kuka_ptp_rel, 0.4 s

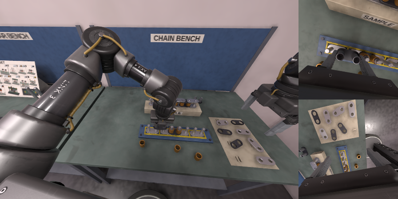R joints 144 42 -129 117 -73 33 -123, 448 -332 261, 0 0 -100, -98 -18 0, 110. L joints 112 -2 -113 111 -68 0 29, 471 23 91, 24 3 -97, 15 -99 0, 66. Torso joints 709. Base. Camera 133 17 563, 74 15 -66, 20 -98 0

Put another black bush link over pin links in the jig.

R: PTP_REL {A1 0.03, A2 0.01, A3 0.02, A4 0.05, A5 0.00, A6 0.00, A7 0.05}
L: PTP_REL {A1 -2.14, A2 -0.38, A3 -1.27, A4 -0.42, A5 0.48, A6 -2.27, A7 -0.09}
L: GRIP(55.7)
